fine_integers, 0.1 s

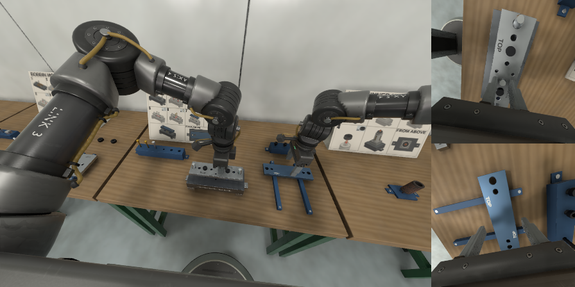R 519 -283 72, 0 0 -100, 100 -5 0, 76. L 449 13 115, 0 0 -100, 100 -5 0, 24. Base. Camera 131 7 578, 69 6 -72, 9 -100 0
51905,-28294,7180,22762,21647,-22,7594,44911,1266,11524,-22797,-21608,-3,2442,0,0,0

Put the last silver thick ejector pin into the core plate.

51889,-28277,7196,22759,21645,-23,7594,44898,1362,11871,-22801,-21611,-12,2442,0,2,0
